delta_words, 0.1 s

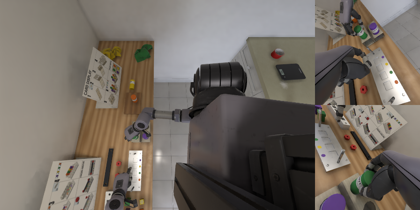R -165 863 76, 0 100 0, -86 0 -51, 35, tips 15 23 124, 23 72 125, 5 73 125, -12 43 55, -28 40 51. L -171 818 -184, 3 98 -21, 12 -21 -97, 0, tips 33 -78 95, 26 -110 121, 5 -40 64, -11 -37 59, -27 -36 54. Base. Camera 1854, 0 94 34, 100 0 0

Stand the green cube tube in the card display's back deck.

R down 16 close 15t502521495i499490498m500489497r500500500l500499500 L right 0i500500500m500500500r500500500l500500500 B500500500
